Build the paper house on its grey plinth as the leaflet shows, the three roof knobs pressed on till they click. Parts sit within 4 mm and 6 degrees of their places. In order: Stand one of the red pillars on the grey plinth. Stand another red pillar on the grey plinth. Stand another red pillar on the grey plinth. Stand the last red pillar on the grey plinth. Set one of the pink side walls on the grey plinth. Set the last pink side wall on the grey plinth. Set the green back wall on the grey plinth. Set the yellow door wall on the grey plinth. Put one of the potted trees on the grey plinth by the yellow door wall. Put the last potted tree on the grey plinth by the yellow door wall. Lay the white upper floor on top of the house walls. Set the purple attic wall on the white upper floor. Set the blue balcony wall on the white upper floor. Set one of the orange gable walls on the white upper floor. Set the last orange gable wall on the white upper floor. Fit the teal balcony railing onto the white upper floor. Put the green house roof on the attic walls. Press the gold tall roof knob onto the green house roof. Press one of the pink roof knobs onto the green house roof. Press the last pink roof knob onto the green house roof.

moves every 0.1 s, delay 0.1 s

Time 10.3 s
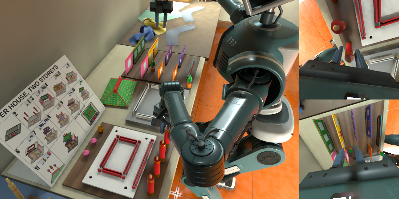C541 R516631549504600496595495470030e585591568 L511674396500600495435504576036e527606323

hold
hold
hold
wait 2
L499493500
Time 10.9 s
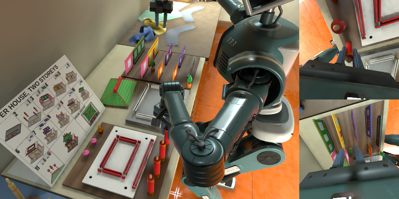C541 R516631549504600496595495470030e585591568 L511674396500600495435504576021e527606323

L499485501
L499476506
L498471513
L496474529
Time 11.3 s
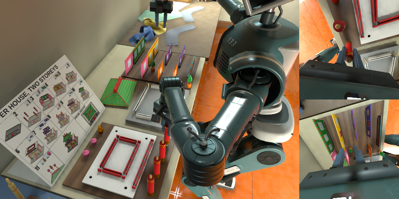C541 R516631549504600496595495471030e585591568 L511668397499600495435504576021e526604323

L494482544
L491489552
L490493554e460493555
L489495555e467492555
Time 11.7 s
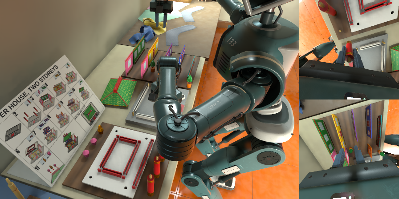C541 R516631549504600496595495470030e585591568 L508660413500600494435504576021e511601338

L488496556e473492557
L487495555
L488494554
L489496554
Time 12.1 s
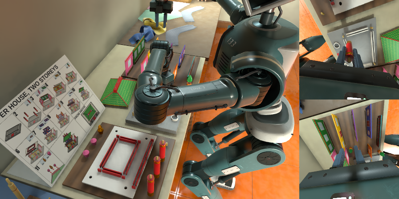C541 R516631549504600496595495470030e585591568 L503657437500600494435505576021e498598362

L489497555501500500500
L489498554
L489499552
L490500552
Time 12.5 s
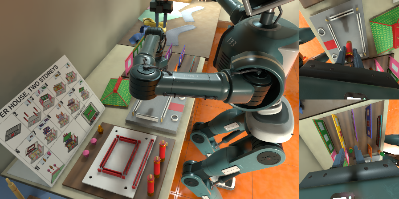C541 R516631549504600496595495470030e585591568 L499656460500600494435505576021e495598385

L491502553
L490507549
L490512542
L492516526
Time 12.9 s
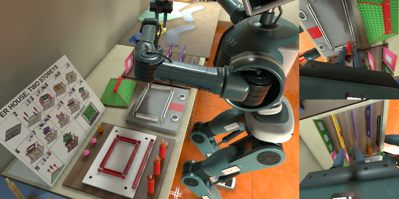C541 R516631549504600496595495470030e585591568 L495657482501600494435505576021e498599407

L495517511
L497514502
L498509500
L499505500
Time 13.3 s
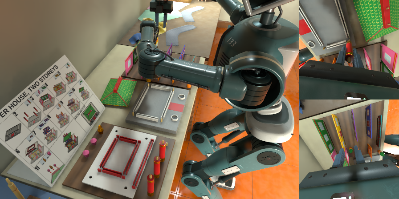C541 R516631549504600496595495471030e585591568 L493663489500600495435504576021e500602414

hold
L500501500
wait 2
L500501501
L500502501
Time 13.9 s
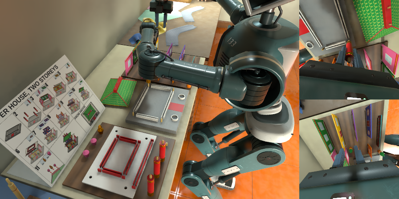C541 R516631549504600496595495471030e585591568 L493664489500600495435504576021e500603414

L500504501
L500505500
L500506500
L500507500
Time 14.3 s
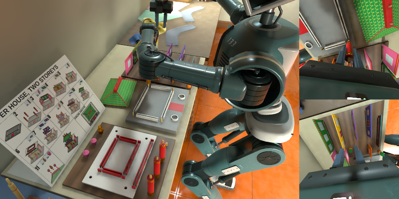C541 R516631549504600496595495470030e585591568 L493666489500600495435504576021e500604414

L500505500
L501503500500500500500
hold
L500500501
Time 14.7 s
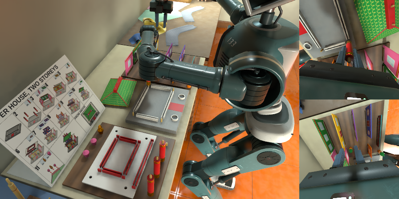C541 R516631549504600496595495471030e585591568 L493668489500600494435504576021e500605414

hold
hold
L500504500
L500508500
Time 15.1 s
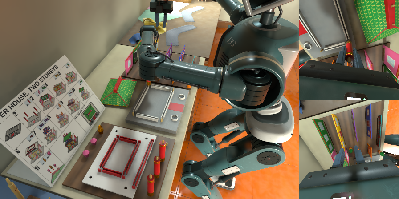C541 R516631549504600496595495470030e585591568 L493668489500600494435505576021e500605415

L500509500
L500507500
L500505500
L500504500500500500516
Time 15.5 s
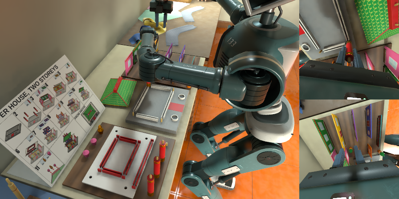C541 R516631549504600496595495471030e585591568 L493671489500600494435504576021e500606414

hold
hold
hold
L500499500
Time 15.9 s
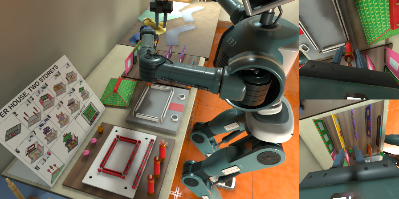C541 R516631549504600496595495470030e585591568 L493672489500600494435504576037e500607415

L500492500
L499482500
L500469499
L502459498500500500509
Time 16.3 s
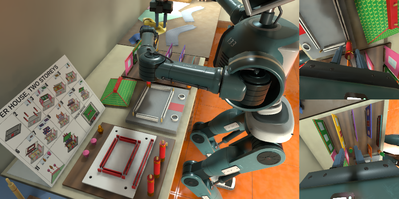C541 R516631549504600496595495470030e585591568 L493668489500600494435504576037e500605414

L503455490
L503457479
L504468463
L506481451
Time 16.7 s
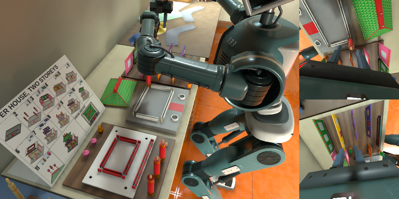C541 R516631549504600496595495471030e585591568 L494650485500600494435504576046e499596410

L506492445
L507499442e495497444
L506502441
L505503441
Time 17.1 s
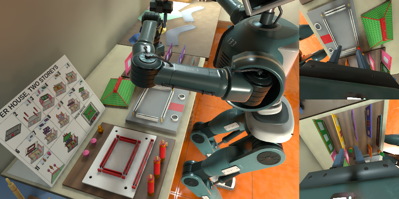C541 R516631549504600496595495471030e585591568 L496645463499600495435504576046e495593388

L506503442
L506502444
L506502445
L506503445
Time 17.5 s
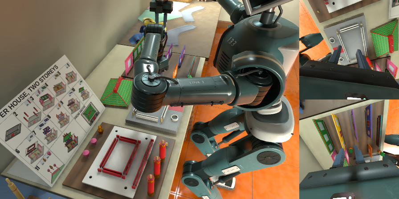C541 R516631549504600496595495471030e585591568 L499646439499600495435504576046e498594363

L507503444
L507503443
L508501442e541504444
L508499442
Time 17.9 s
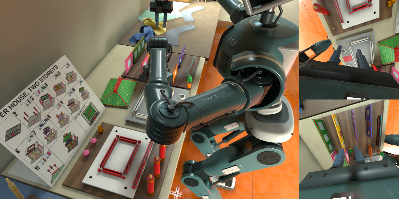C541 R516631549504600496595495471030e585591568 L501647415499600495435504576046e509597340

L507499442
L506501445
L505507453
L503514464
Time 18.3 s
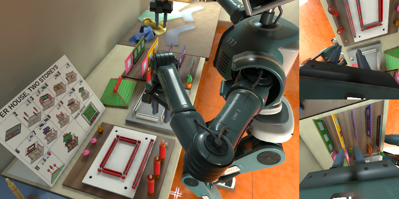C541 R516631549504600496595495471030e585591568 L504647391500600495435504576046e531600320

L501520478
L500521490
L500517497500500500500
L500510499
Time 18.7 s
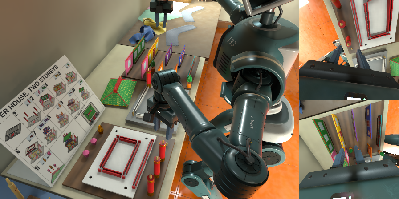C541 R516631549504600496595495470030e585591568 L505654381500600494435504576046e543603314

L500505499
L500502499
L500501500
hold
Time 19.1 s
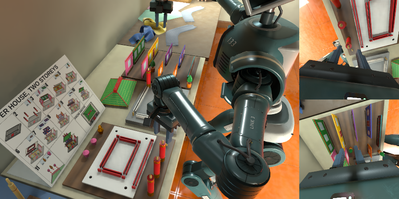C541 R516631549504600496595495470030e585591568 L505657380500600494435504576046e544604313

L500500500
hold
L500501500
L500505500
L501511499500500500491
L501519499
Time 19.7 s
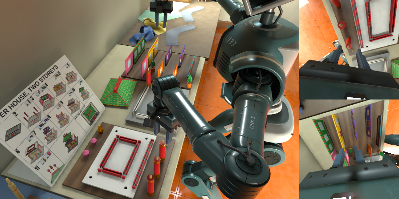C541 R516631549504600496595495471030e585591568 L505658380500600494435504576046e544604313

L502525499
L501528500
L501527500
L500521500
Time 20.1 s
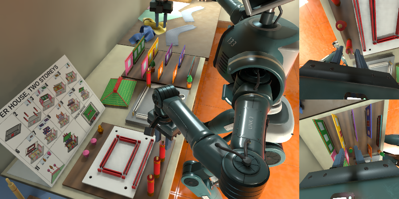C541 R516631549504600496595495471030e585591568 L506667380500600494435504576037e544605313

L500514500
L499506500
hold
L500500500
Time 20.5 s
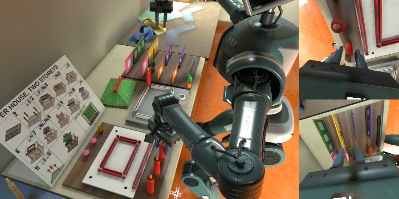C541 R516631549504600496595495471030e585591568 L506674380500600494435504576037e543605313

L500500500500500500463
hold
hold
hold
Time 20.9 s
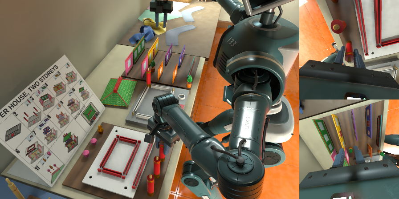C541 R516631549504600496595495471030e585591568 L506674380500600494435504576023e543605313

hold
hold
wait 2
L500494500
L500486501
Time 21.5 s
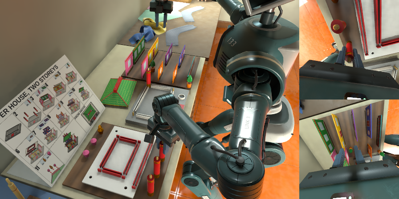C541 R516631549504600496595495471030e585591568 L506674380500600494435504576021e543605313

L500476505
L501471511
L505473526
Re500500500 L509480541e458494521
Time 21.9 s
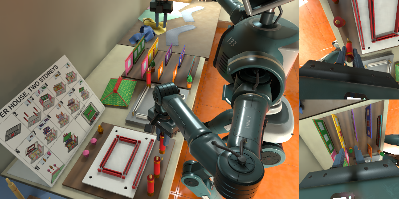C541 R516631549504600496595495471030e585591568 L506664383500600495435504576021e542605314

L510487549
L510492551
L510495553
L510496554
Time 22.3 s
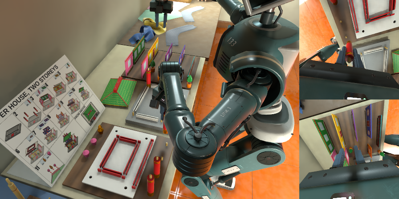C541 R516631549504600496595495470030e585591568 L510658404500600494435505576021e522602327

L510497554e458492555
L510497554
L510497554
L510497554
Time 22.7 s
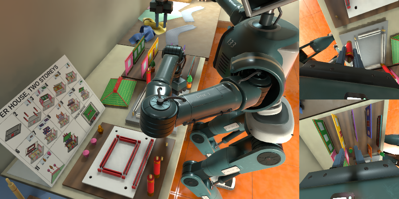C541 R516631549504600496595495470030e585592568 L514657427500600494435505576021e503599350

L510496552
L509494551
L508495552
L508498553
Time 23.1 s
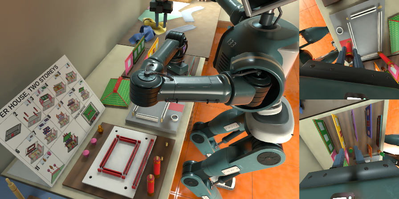C541 R516631549504600496595495471030e585592568 L519655449500600494435505576021e495598376

L509500555
L509502554
L508507547
L506512537
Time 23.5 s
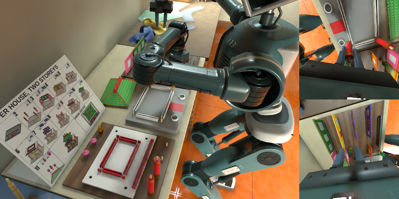C541 R516631549504600496595495471030e585592568 L523655471500600494435505576021e496598400

L503516521
L501517508
L500513501
L499509500
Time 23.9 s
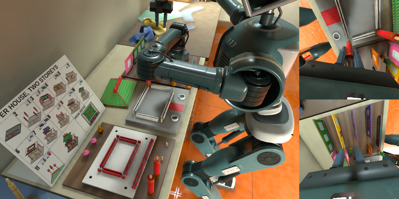C541 R516631549504600496595495471030e585592568 L524662479500600494435504576021e499601410

L499505500
L499503500
hold
hold
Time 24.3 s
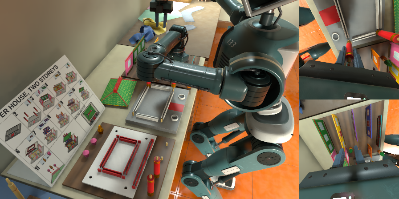C541 R516631549504600496595495471030e585592568 L524664479500600494435504576021e499602410

hold
L500501500
L501503500
L501505500
L500505500
L500506500
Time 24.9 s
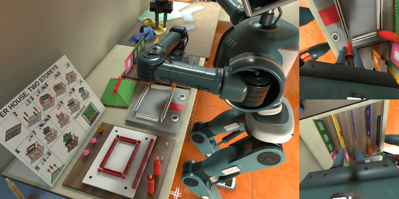C541 R516631549504600496595495470030e585592568 L524665479500600494435504576021e499603410

L500507500
hold
hold
hold
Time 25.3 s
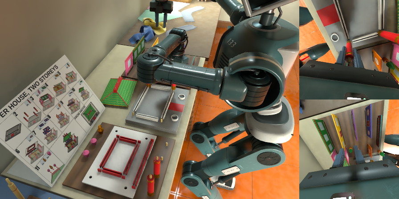C541 R516631549504600496595495470030e585592568 L524667479500600494435504576021e499604410

L500504500
L500508500
L500509500
L500507501
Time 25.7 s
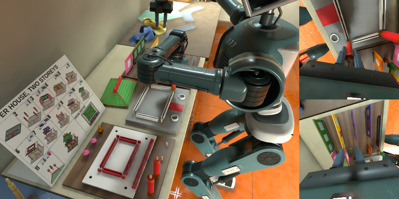C541 R516631549504600496595495470030e585592568 L524669479500600494435504576021e499605410

L500505500
L500503500500500500516
hold
hold
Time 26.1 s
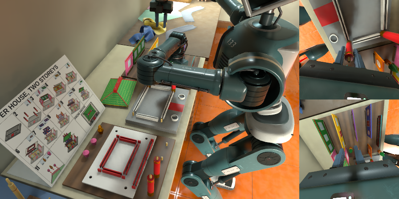C541 R516631549504600496595495471030e585592568 L524671479500600494435504576031e499606410

hold
L500499500
L500493500
L500485500
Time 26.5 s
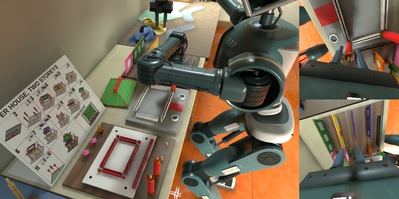C541 R516631549504600496595495471030e585592568 L524671479500600494435504576037e499606410

L500472501
L500460501500500500509
L500452495
L500453486
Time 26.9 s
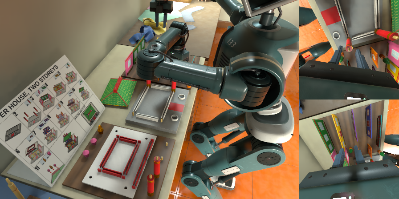C541 R516631549504600496595495470030e585592568 L524657479500600495435504576045e499601410

L496467474
L493483464
L490495455
L490499449
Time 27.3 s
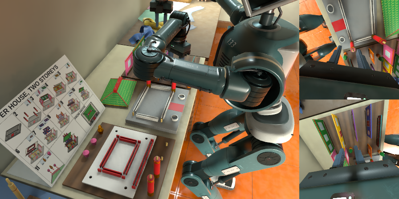C541 R516631549504600496595495471030e585592568 L522645467500600495435504576046e497594400

L489500447
L487499446
L487500444
L489502443
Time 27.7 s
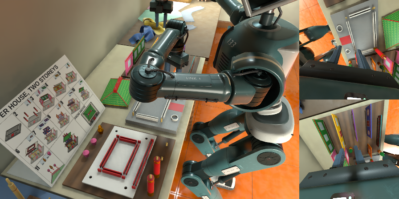C541 R516631549504600496595495471030e585592568 L517645445500600495435504576046e496595377

L490502444e519504438
L490501446
L489501445
L488502443
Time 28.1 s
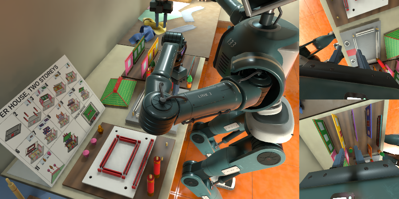C541 R516631549504600496595495471030e585592568 L513645421500600495435504576046e503597351

L488501443
L488501444
L488502445
L488504445
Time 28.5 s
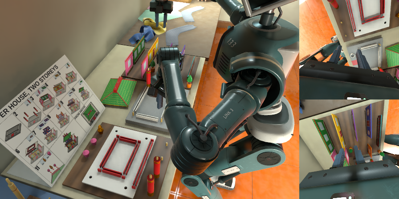C541 R516631549504600496595495471030e585592568 L508646398500600495435504576046e522601327

L489507446
L490509446
L489510449
L489512455
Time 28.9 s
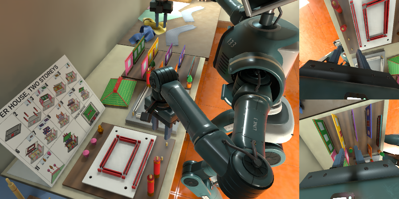C541 R516631549504600496595495471030e585592568 L503649375500600495435504576046e545604313

L492515470
L497516484e513502496
L499513494e505503498
L499508499e502502499
